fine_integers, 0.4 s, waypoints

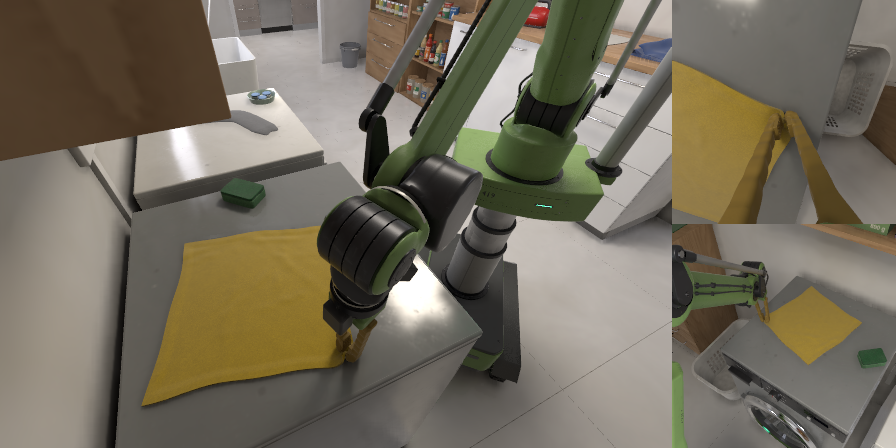R 737 -290 19, -2 -6 -100, 42 91 -7, 4. Camera 943 -226 496, -67 -27 -69, -36 93 -1
73655,-29018,1852,-6700,-30594,1061,400

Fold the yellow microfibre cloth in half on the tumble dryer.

73550,-29259,1785,-6705,-30600,1058,442
